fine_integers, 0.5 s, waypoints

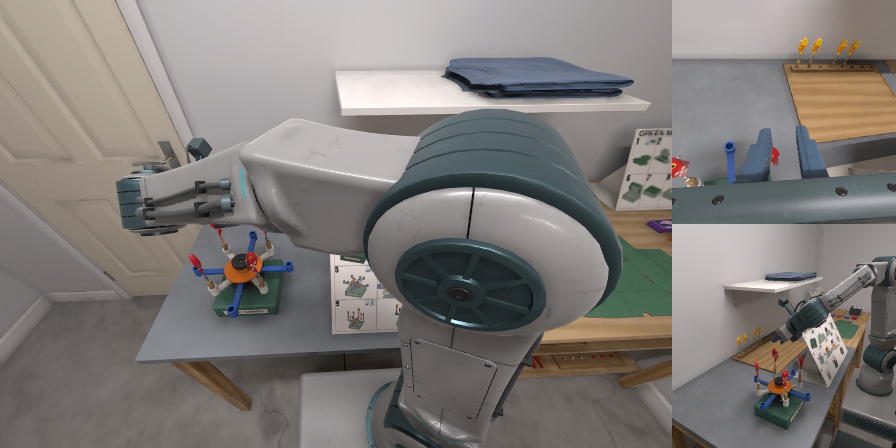R 425 301 289, 75 -29 -59, -16 -95 25, 24. Base. Camera 6 146 616, 72 -4 -69, -5 -100 0
42514,30146,28924,25612,-573,12198,2357,0,0,0

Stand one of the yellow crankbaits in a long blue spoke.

57244,17840,23065,26213,-1945,11712,2357,6,4,-3
